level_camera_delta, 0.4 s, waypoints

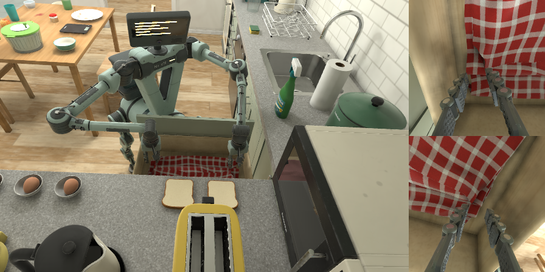R -195 963 791, -7 99 15, -98 -4 -18, 34. L 211 964 782, 5 100 7, -98 7 -18, 34. Camera 1686, 4 70 71, 100 -6 0

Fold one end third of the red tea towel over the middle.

R501492515503449502500 L499492515493450492500
